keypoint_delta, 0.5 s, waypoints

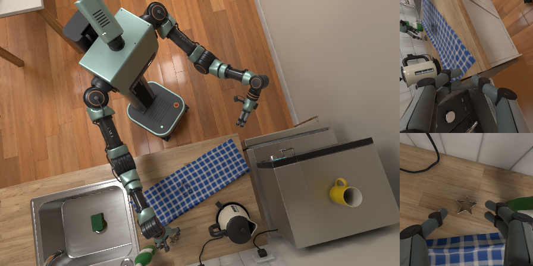R -144 1158 -343, 23 86 -45, -85 -4 -52, 68, tips 0 -43 145, 12 42 147, -12 42 147. L 215 1109 244, -28 68 -68, 27 74 62, 18, tips 0 18 146, 12 -17 147, -12 -17 147. Camera 1225, 0 99 17, 100 0 0

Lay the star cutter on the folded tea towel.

R507547485502503507495502501t500501500i500500500m500500500 L500500500499497497501503503t500500500i500499500m500499500
